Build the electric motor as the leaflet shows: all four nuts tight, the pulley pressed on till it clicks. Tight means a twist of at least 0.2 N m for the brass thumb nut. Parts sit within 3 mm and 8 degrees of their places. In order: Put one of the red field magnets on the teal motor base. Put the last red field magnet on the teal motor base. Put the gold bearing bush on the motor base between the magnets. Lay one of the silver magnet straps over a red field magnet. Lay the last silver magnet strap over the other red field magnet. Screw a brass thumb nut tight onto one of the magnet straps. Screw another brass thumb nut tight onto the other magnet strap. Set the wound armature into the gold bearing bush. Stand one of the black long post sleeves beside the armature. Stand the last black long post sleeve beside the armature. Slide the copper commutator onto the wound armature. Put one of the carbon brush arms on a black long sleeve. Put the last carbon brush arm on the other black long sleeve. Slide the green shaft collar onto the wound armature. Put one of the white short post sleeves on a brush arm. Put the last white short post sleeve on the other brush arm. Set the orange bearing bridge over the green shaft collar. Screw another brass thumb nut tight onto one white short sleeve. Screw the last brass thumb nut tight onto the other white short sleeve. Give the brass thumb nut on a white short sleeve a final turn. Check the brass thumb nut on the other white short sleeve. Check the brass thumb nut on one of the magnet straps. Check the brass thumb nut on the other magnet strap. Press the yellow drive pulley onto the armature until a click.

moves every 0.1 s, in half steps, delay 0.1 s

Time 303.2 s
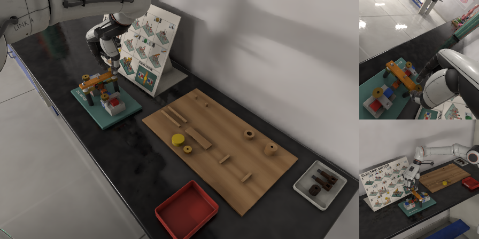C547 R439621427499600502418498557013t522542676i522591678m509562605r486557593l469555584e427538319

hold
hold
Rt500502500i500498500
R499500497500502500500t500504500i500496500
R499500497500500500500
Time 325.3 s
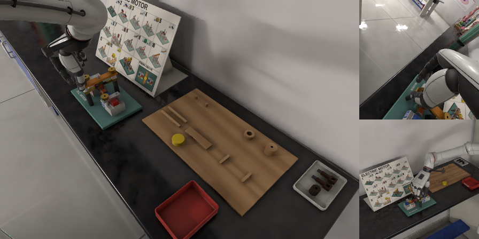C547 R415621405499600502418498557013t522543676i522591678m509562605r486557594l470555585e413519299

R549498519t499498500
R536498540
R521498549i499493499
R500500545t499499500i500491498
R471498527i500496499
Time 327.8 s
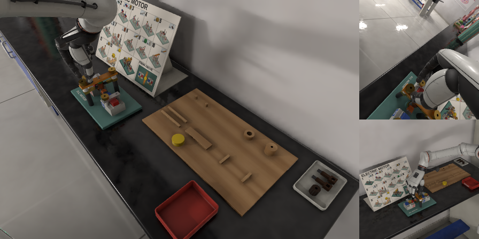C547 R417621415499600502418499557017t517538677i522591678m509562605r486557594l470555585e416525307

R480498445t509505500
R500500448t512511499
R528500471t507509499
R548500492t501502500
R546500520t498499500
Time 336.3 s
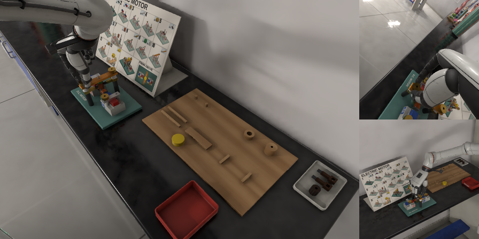C547 R419622410499600502427498569008t521544676i522586678m509562604r486557593l470556584e415521301

R499496497501544498500m500500495r500500496l501501496
R499496497503544499500m500500495r500500496l501501496
R499496497503540499500t505529490r500501496
R501496498503538499500m500500496r500501496l500501497
R501496498501534498500m500500496r500501496l500501497
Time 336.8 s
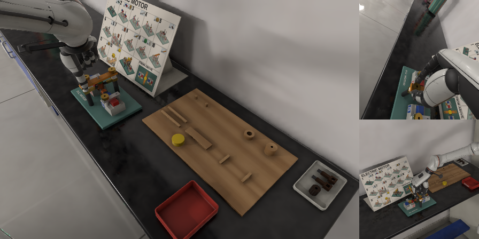C547 R419622410500600502460498591006t520545676i523584677m509561597r486557586l470557577e410516291

R499496497501532498500
R499496497501528498500t505529490m500500496r500501496l500501497
R499496497503526499500
R501496498501524498500t506529490m500501497r499502498l500501498
R501496498500522500500
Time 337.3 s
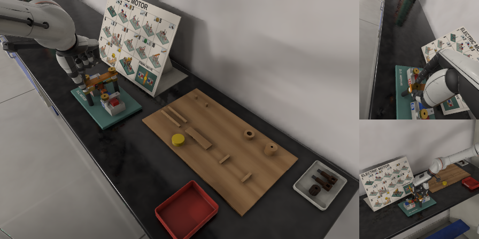C547 R419622410500600503487497599007t520545676i523585677m509562591r486558581l469558573e406513286

R501496498500520500500m500502498r499502499l500501499
R501496498501520498500
R501496498499518497500t508529490r500502499
R502496497501516498500
R504496498501514498500
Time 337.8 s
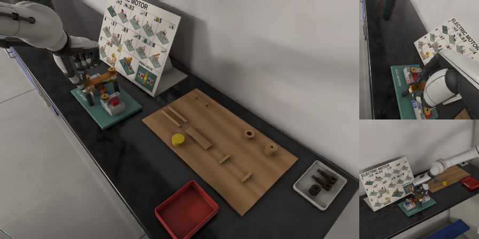C547 R418622410500600502504498600008t518545676i523585678m509564589r486560580l469560572e405513284

R501498498500498500500
hold
Rt511529490i504474490
hold
hold
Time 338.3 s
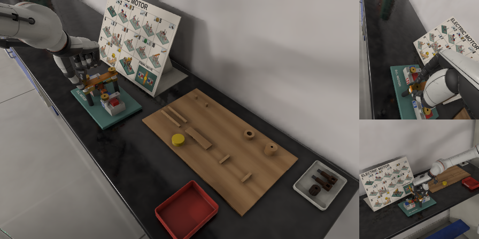C547 R419622410500600503504497600008t520545676i524584678m509564589r486561580l469560572e405513284

R499498497498510499500
R498496496498516499500
R498498496498518499500
R499498497498516499500
R499496497498510499500t511530490
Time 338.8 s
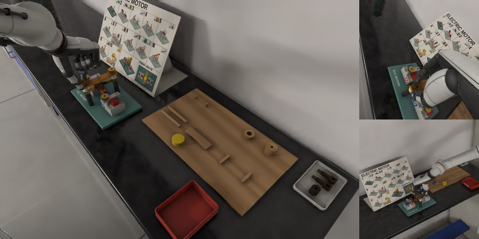C547 R418621410500600502514498599008t519545676i525585678m509564589r486561580l469560572e404512283

hold
Rt513530490i501474489
hold
hold
Rt514530489i503475490
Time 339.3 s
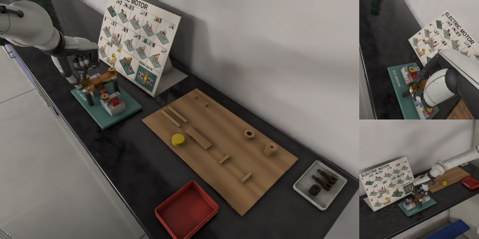C547 R418622410500600502516498599008t518545676i523585678m509564589r486561580l469560572e403512283

R507496497
Rt510521494i502482494
Rt503506499i501495499
Rt499499500i500501500
Ri500502500
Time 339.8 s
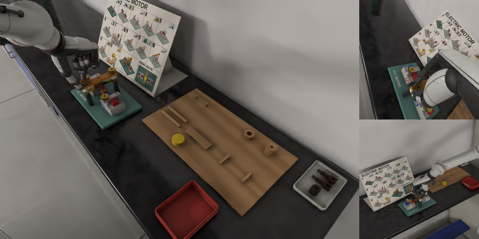C547 R418621410500600502516498599009t519544676i523585678m510564589r486561580l469560572e403512283

R505498496501504498500t499498500i499502500
Ri499503500
Rt500494500i499506500m500500503r500499502l500499502
R501498498498500499500t502494500i499508500m500499507r500496505l501498505
Rm500496508r500497509l502496506
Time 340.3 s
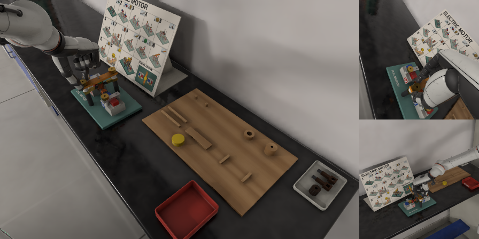C547 R418621410501600502518497598016t518540677i522591678m510564591r486560581l469559573e403512283

Rt502499500m499499509r500499506l501499506
Rm499501506r500500504l500499503
R500496496t501500500m499501506r500500503l500500502
R500484496m500500503r500500503l500500502
R501472498m500500503r500500503l501500502
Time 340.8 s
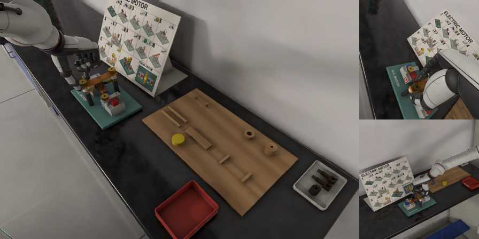C547 R418621410501600502517498598021t521537677i522596678m509562602r486558589l469556580e403512283

R501462498m500500503r500500503l501500502
R500466496r500500503l500500502
R499476497l500500502
R501492498r500500501
Rl501499501
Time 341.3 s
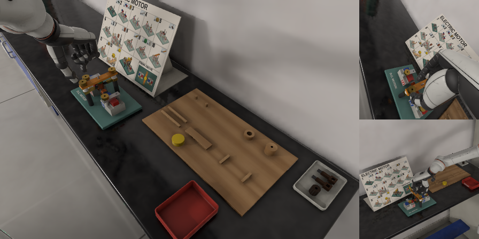C547 R418614410501600502517498598021t521537676i522596678m509561605r486558594l469556583e403512280

Rl501499501
Ri499500500
Rt500493502i500509502m500501508
Rt500477503i500524503m498509535
Rt500463502i505539501m498543563
Rt501460498i510540497m498573561
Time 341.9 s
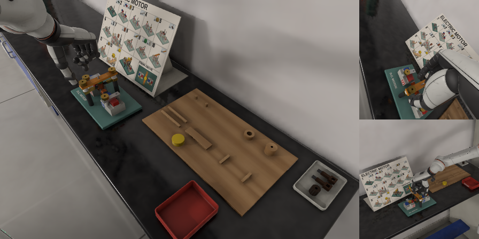C547 R418614410501600502517498598045t521523679i521613681m508564628r486558594l470555585e403512280

Rt501468495i510526496m501569535
Ri508513497m503545510
Rt500492498m502522500
hold
hold
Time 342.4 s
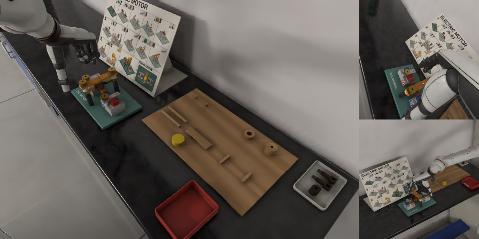C547 R418614410501600502517498598136t522484675i534649677m509646678r486558594l470555585e403512280

R499496497500486500500t500508502i500498501m500497500
R499496497500470500500t500512501i500492501m500490500
R502496497502464501500t500512501i500488501m500487500
R502496497501464503500t500512500i500488500m500488500
R501494498501462503500t500512500i500490500m500488500
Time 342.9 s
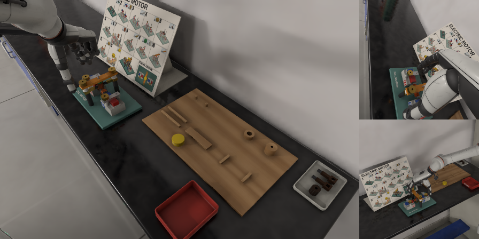C547 R418614410501600502497498600120t522497677i534638678m509638678r486558594l470555585e404512281

R501496498501458503500t500512500i500489500m500488500
R501496498502454501500t500512500i500489500m500488500
R501494498503450502500t500512500i500490500m500488500
R501494498502446504500t500510500i500489500m500488500
R503496499500446504500t500509500i500489500m500488500
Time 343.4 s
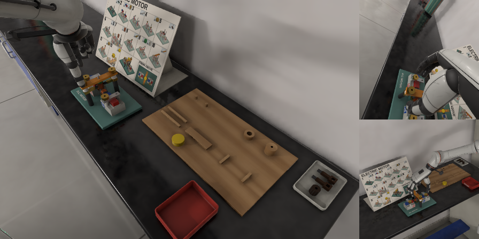C547 R418613410500600504455497589084t522515677i534621678m509619678r486558594l470555585e408514286

R503496499499444502500t500509500i500489500m500488500
R502498497499444502500t500509500i500488500m500488500
R500498496498444503500t500509500i500488500m500488500
R501500498498446503500t500509500i500487500m500495500
R501504498499454502500t500510500i500494500m500495500
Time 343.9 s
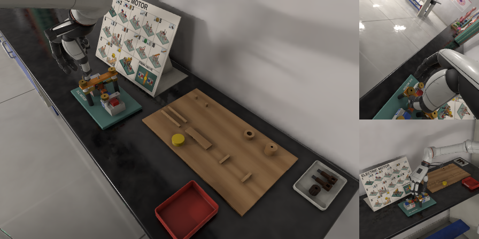C547 R418612410498600503416496554051t522529677i534602678m509600678r486558594l470555585e415520300

R501510498499462502500t500499500m500499500
R499520497499478502500t500506499i499496499m500493499r500500498l500500499
R501528498t500501500i500498500m500498500r500499500l500501500
R501518498t500506499i500496499m500498499
Rt501515497i500493498m500495498r500500497l500501497
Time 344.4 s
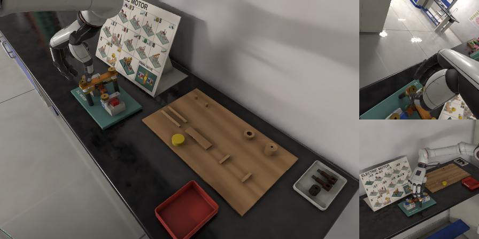C547 R418617410496600503406496533038t522536676i533595678m509594677r486557593l470556584e418526309

Rt500501500i500499500m501500500r500501500l500499500
R500498496i500503501m500502501r500500501
R500500496t499492502l500500502
R499506497l501500501
R501512498
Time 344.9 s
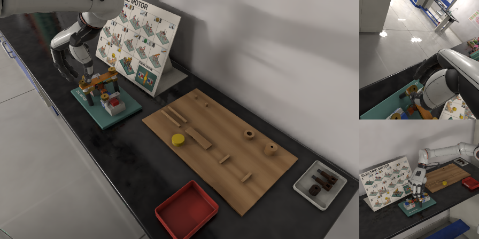C547 R418618410496600502406496534037t522538677i533595678m509595677r486557594l469555584e418526309

R502516497
R500514496
R500508496500500500500
hold
hold
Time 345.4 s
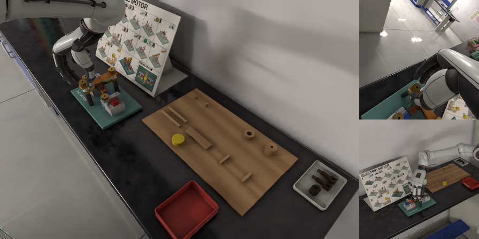C547 R418621410496600502406496534038t521537677i533596678m509596678r486557594l470555585e419527310

hold
R500496500t500506500i500495500m500496500
R500496500500502500500
Rt500506500i500495500m500496500
R499498497500498500500t500501500i500494500m500496500
R499496497500498500500t500499500i500495500m500496501
